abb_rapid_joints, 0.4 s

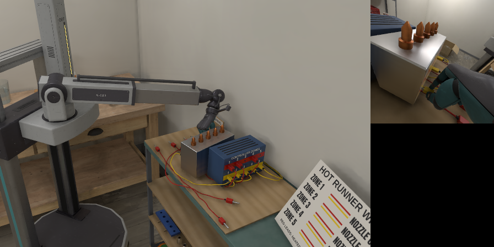R joints -36 83 298 -32 -108 155, 696 318 917, 28 -14 -95, -44 -90 0, 0, tips 15 41 121, 16 62 122, 7 32 70, -8 29 64, -17 31 56. Torso joints 704. Base. Camera 1206 -1182 1884, -35 80 -48, 92 40 1
MoveAbsJ [-35.7,82.6,298.2,-32.0,-108.2,154.9], vmax, fine, tool0;
g_MoveTo 0.0;
Set_thumb [15.2,41.0,121.4];
Set_index [15.8,61.8,122.1];
Set_middle [7.0,32.4,69.8];
Set_ring [-7.7,28.8,63.6];
Set_little [-17.1,31.0,56.4];
Set_torso [703.6];
Set_base [0.0,0.0,0.0];

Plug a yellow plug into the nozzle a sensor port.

MoveAbsJ [-35.4,82.6,303.4,-32.2,-108.0,154.5], vmax, fine, tool0;
g_MoveTo 0.4;
Set_thumb [23.9,81.4,93.5];
Set_index [25.0,18.6,98.0];
Set_middle [7.0,32.3,69.5];
Set_ring [-7.9,29.0,62.6];
Set_little [-16.6,31.0,57.1];
